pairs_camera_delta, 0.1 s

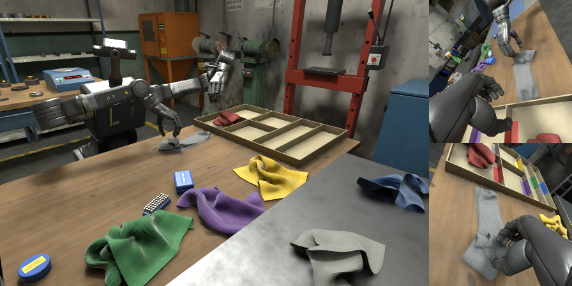R -194 -42 1067, -3 91 41, 97 -7 22, 30, tips 15 25 125, 21 69 125, 4 69 125, -12 70 122, -28 72 110. L 5 -207 1212, 3 97 23, 41 -22 88, 46, tips 14 -16 124, 21 -77 125, 4 -77 125, -12 -78 122, -28 -80 109. Base. Camera 1272, -2 -91 -42

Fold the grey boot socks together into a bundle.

R: position x=-11 y=+4 z=-3 rotation rx=+0.8 ry=+5.3 rz=-3.3 grip=+8 thumb thumb_x=+0 thumb_y=-1 thumb_z=+0 index index_x=+1 index_y=+0 index_z=+0 middle middle_x=-1 middle_y=+0 middle_z=+0 ring ring_x=+0 ring_y=-1 ring_z=+0 little little_x=+0 little_y=+0 little_z=-1 | L: position x=+0 y=+0 z=+0 grip=+1 thumb thumb_x=+0 thumb_y=-1 thumb_z=+0 index index_x=+0 index_y=+0 index_z=+0 middle middle_x=+0 middle_y=+1 middle_z=+0 ring ring_x=+0 ring_y=+1 ring_z=+0 little little_x=+0 little_y=+1 little_z=+0 | base forward=+0 left=+0 turn_left=+0.0
